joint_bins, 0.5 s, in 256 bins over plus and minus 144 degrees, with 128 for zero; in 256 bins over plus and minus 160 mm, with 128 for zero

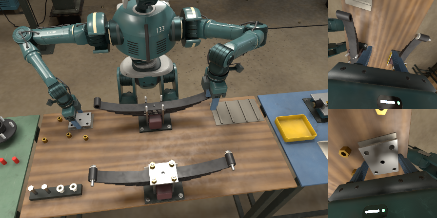R joints 89 95 -113 127 -95 64 -60, 284 -359 26, 0 19 -98, -100 0 0, 84. L joints 113 41 -91 88 -73 104 -40, 482 209 311, 0 0 -100, 100 1 0, 57. Torso joints 419. Base. Camera 1069 -47 1004, -63 9 -77, 12 99 1

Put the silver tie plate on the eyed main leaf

138 132 138 132 139 145 129 171 128 128 128 128 128 128 128 132 128 128 128 128
